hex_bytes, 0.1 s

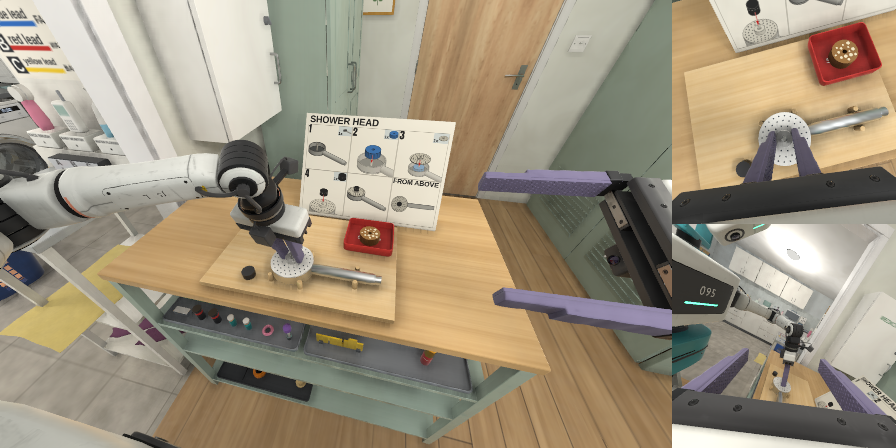R 175 166 186, -97 7 23, 19 -34 92, 128. L -101 396 365, 9 96 28, 95 0 -33, 29. Camera 462, 0 64 77, 100 0 0

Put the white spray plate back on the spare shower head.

800800800800800800000800800800800800800A8E
